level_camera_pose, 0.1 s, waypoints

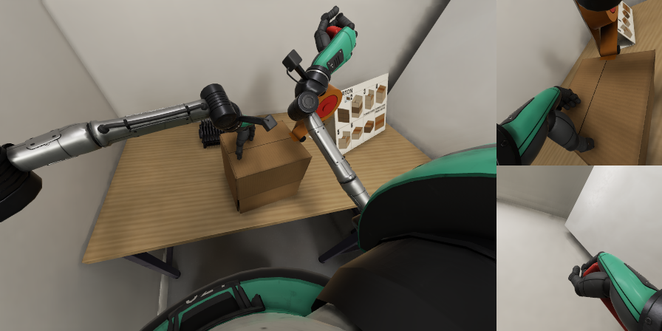R 191 85 525, -6 -27 96, 82 -57 -11, 0, tips 37 64 102, 20 35 73, 5 33 73, -10 35 70, -23 38 54. L -7 371 395, 0 100 1, -34 1 -94, 76, tips 15 -2 124, 21 -92 125, 4 -92 125, -13 -93 122, -28 -94 107. Base. Camera 1409, 1 76 65, 100 -1 0
R548521381494473596582443489000t500500500i500500500m500500500r500500500l500500500 L498593349500600501466501406076t500500500i500500500m500500500r500500500l500500500 B500500500

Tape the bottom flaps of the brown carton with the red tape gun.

R547522382496474597585448489000t497510494i501507479m499508480r500507476l502500500 L498595349500600500466500406076t500499500m500498501
